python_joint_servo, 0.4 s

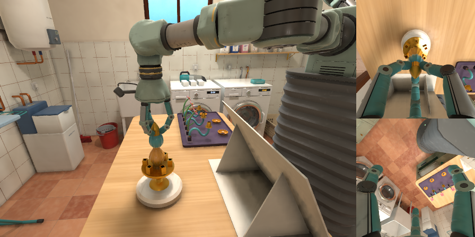R joints 130 30 -81 100 -104 141 115, 362 -125 570, 0 0 -100, 0 100 0, 142, tips 0 -82 147, 71 41 147, -71 41 147. L joints 80 111 -88 83 -118 101 -54, 172 728 230, -1 0 -100, 100 9 -1, 19, tips 0 18 145, 15 -9 145, -15 -9 145. Torso joints 505. Base. Camera -266 885 452, 82 -44 -38, -48 -88 -2
right.servo_j([2.269, 0.530, -1.420, 1.738, -1.810, 2.467, 2.000])
right.gripper.move(0.142)
right.move_thumb(0.000, -0.082, 0.147)
right.move_index(0.071, 0.041, 0.147)
right.move_middle(-0.071, 0.041, 0.147)
left.servo_j([1.405, 1.933, -1.531, 1.453, -2.053, 1.764, -0.943])
left.gripper.move(0.019)
left.move_thumb(0.000, 0.018, 0.145)
left.move_index(0.015, -0.009, 0.145)
left.move_middle(-0.015, -0.009, 0.145)
torso.move(0.505)
base.move(0.000, 0.000, 0.000)

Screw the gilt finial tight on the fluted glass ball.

right.servo_j([2.269, 0.532, -1.421, 1.738, -1.811, 2.467, 1.999])
left.servo_j([1.373, 1.933, -1.517, 1.457, -2.030, 1.750, -1.128])
left.gripper.move(0.005)
left.move_thumb(0.000, -0.005, 0.132)
left.move_index(-0.010, 0.007, 0.127)
left.move_middle(0.013, 0.006, 0.126)
